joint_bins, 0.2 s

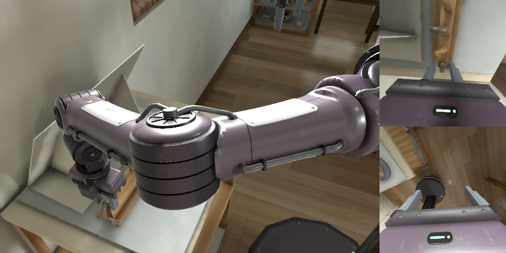R joints -27 143 31 115 -60 37 151, 446 -250 287, 0 0 -100, 0 -100 0, 110. L joints 104 66 -126 80 -67 10 32, 478 479 79, 0 0 -100, -95 -32 0, 35. Torso joints 727. Base. Camera 49 647 731, 48 -53 -70, -75 -67 -1

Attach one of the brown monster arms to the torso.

128 128 128 128 128 128 128 255 128 128 128 128 128 128 128 32 128 128 128 128
